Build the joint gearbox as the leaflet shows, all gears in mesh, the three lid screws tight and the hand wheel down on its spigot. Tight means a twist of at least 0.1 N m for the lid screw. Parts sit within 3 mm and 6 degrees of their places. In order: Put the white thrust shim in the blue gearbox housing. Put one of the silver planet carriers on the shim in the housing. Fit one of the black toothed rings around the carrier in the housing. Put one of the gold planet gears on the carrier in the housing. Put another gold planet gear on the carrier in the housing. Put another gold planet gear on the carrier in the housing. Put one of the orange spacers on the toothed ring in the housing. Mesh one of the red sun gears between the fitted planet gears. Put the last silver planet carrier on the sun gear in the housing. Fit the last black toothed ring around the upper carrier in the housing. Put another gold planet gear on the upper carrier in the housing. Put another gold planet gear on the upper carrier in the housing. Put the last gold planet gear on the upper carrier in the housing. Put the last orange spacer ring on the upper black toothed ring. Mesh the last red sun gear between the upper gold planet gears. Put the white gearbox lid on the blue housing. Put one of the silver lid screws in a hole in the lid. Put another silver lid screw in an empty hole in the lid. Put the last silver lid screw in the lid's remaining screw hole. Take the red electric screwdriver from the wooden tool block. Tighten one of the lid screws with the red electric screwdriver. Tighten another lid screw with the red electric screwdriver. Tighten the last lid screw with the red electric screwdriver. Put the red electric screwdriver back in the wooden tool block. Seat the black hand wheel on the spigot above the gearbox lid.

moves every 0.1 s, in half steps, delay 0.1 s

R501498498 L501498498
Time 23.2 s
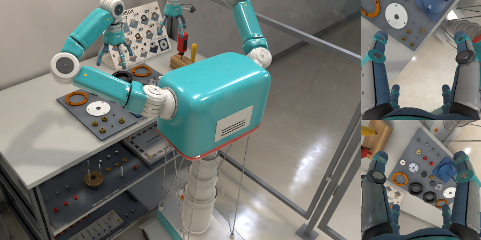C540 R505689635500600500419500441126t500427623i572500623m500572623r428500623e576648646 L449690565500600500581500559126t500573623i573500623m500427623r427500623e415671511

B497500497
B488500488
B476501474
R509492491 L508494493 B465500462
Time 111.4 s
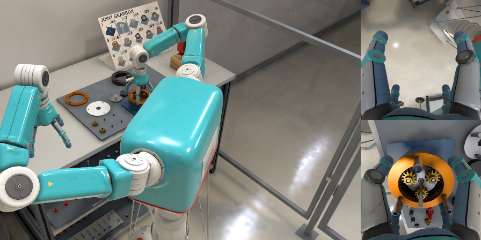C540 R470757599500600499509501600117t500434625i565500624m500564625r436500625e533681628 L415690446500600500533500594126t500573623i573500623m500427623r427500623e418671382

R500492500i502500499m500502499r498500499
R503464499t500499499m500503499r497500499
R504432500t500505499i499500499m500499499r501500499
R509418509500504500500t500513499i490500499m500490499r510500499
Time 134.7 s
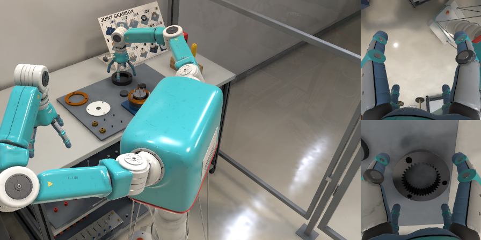C540 R442764654500600500513500599126t500431623i570500623m500570623r430500623e508697629 L415690446500600500533500594126t500573623i573500623m500427623r427500623e418671382

hold
hold
R500510500
R498522499
R499524497
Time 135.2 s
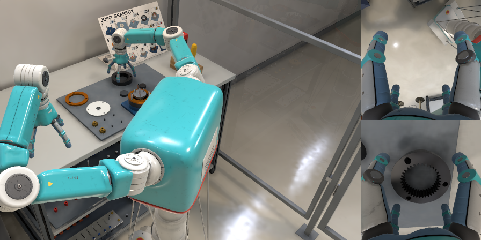C540 R441766654500600500513500599126t500431623i570500623m500570623r430500623e507698629 L415690446500600500533500594126t500573623i573500623m500427623r427500623e418671382

R499518497
hold
hold
R502496501t500504500i496500500m500496500r504500500
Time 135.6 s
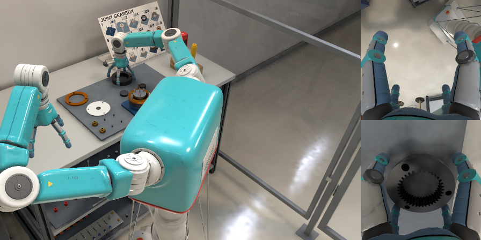C540 R441770654500600500513500599126t500431623i570500623m500570623r430500623e507699628 L415690446500600500533500594126t500573623i573500623m500427623r427500623e418671382

Rt500512500i488500500m500488500r512500500
Ri488500500m500488500r512500500
Rt500501501i497500501m500497501r503500501
Rt500502501i494500502m500493502r507500502
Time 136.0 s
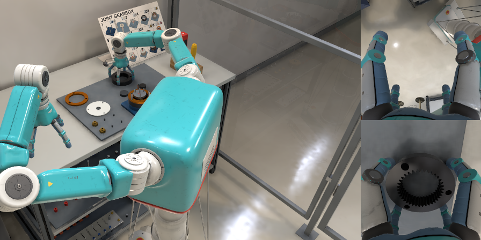C540 R441770654500600500513500599109t500439623i560500623m500561623r438500623e507699628 L415690446500600500533500594126t500573623i573500623m500427623r427500623e418671382

Rt500508501i487500502m500485502r515500502
Rt500511501i483500502m500482502r519500502
hold
R503492499t500511500i484500500m500484500r517500500
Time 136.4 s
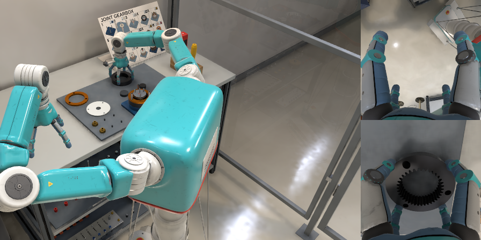C540 R441770654500600500513500599101t500442624i557500625m500557625r442500624e507699628 L415690446500600500533500594126t500573623i573500623m500427623r427500623e418671382

R501466498
R500434500
R501414498
R504408497i483500500
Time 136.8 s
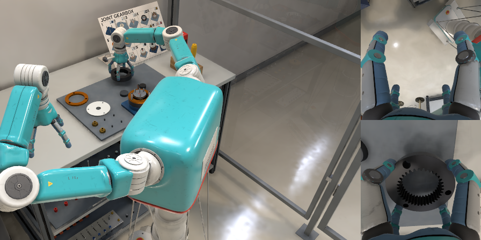C540 R441759654500600500513500599102t500442624i557500625m500557624r442500624e508695629 L415690446500600500533500594126t500573623i573500623m500427623r427500623e418671382

R503408499
R503412495
R511422476500506500500
R523436456500512500500
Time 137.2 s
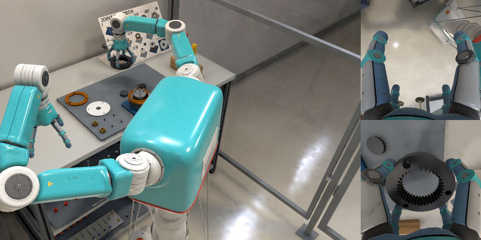C540 R442741652500600500515500599105t500440624i559500624m500559624r441500624e511688628 L415690446500600500533500594126t500573623i573500623m500427623r427500623e418671382

R536464433500514500500
R543486414500514500500e557472501
R548494408500514500500
R552494409498514499500
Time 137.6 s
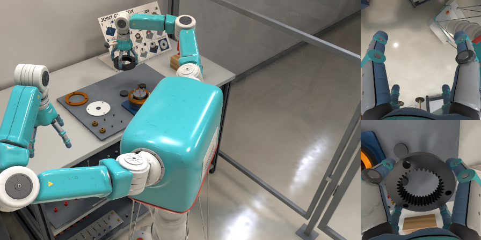C540 R451736635500600501526499597106t500440623i559500624m500559624r440500624e523682628 L415690446500600500533500594126t500573623i573500623m500427623r427500623e418671382

R552496409498514499500
R550496409500514500500
R548496408500514500500
R546498411498514499500
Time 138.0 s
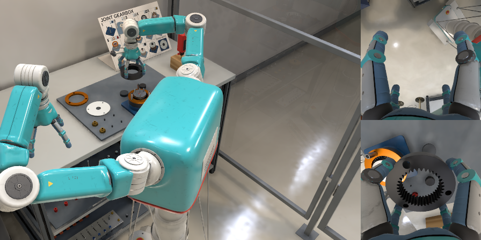C540 R462736614500600501536499593106t500440623i559500624m500559624r440500624e533679627 L415690446500600500533500594126t500573623i573500623m500427623r427500623e418671382

R543500419497514501500
R539506428497514501500
R527516453498510499500i481499501m501482501r519499501
R512524479500506500500i481499501m501482501r519499501
